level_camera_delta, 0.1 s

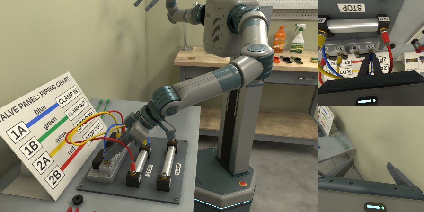R -116 67 1731, -68 64 -36, -57 -16 80, 128. L -159 460 651, -70 72 3, -4 0 -100, 13. Base. Camera 549, 0 41 91, 100 0 0

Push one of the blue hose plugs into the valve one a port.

R501499500500500500500 L500502501500501498514
